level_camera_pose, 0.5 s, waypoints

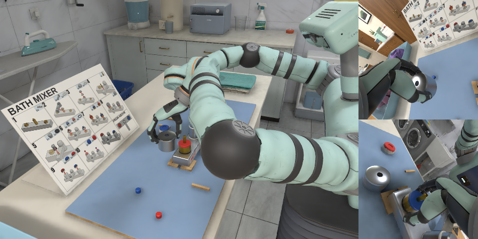R 72 515 892, 0 100 0, 100 0 5, 56, tips 13 5 104, 20 74 106, 5 74 105. L -45 403 609, 0 100 0, 97 0 25, 43, tips 13 -11 104, 20 -66 105, 5 -68 105. Base. Camera 587, -1 50 87, 100 3 0
R518629473500600500600500505056t500500500i500500500m500500500 L489601402500600500597500525043t500500500i500500500m500500500 B500500500

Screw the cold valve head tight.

R518626473500600500600500505059t500498500i500502500m500502500 L489601402500600500597500525028t500483497i499507500m500509498
